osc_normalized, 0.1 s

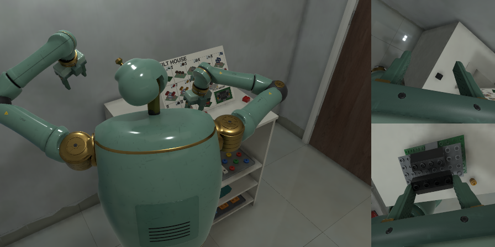R 450 -196 134, 8 18 -98, 34 -93 -14, 63. L 507 268 318, 43 0 -90, 61 -74 29, 73. Base. Camera -614 73 926, 77 -17 -61, -21 -98 2

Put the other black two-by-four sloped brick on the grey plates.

[-0.005, 0.006, -0.047, -0.008, -0.011, 0.000, 0.04, 0.000, 0.000, 0.000, 0.000, 0.000, 0.000, -0.33, 0.000, 0.000, 0.000]
